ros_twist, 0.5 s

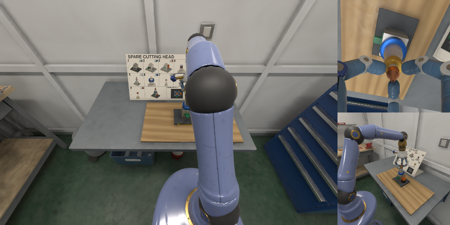R 531 14 195, 0 0 -100, 95 -32 0, 25, tips 0 -21 132, 18 10 133, -18 10 133. Base. Camera 18 147 646, 66 -3 -75, -5 -100 0

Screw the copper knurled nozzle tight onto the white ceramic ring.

twist: {linear: {x: 0.001, y: 0.001, z: 0.001}, angular: {x: 0.00, y: -0.01, z: 1.77}}
gripper: {position: 0.018}
thumb: {thumb_x: 0.000, thumb_y: 0.009, thumb_z: 0.001}
index: {index_x: -0.008, index_y: -0.006, index_z: 0.000}
middle: {middle_x: 0.007, middle_y: -0.006, middle_z: 0.000}
cmd_vel: {linear: {x: 0.000, y: 0.000}, angular: {z: 0.000}}
